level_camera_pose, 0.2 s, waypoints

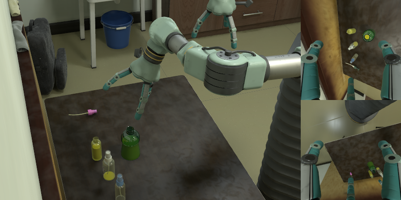R 246 796 1369, 0 100 0, -46 0 -89, 142, tips 0 -82 147, 71 41 147, -71 41 147. L -45 874 1104, -42 90 -14, 59 38 71, 142, tips 0 82 147, 71 -41 147, -71 -41 147. Camera 1146, 1 62 78, 100 -2 0
R561699592500600500454500411142t500500500i500500500m500500500 L489719526458590486559538571142t500500500i500500500m500500500

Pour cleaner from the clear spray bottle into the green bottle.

R565699594500600500454500411142 L484723526458590487559538572123t500487500i489507500m511507500
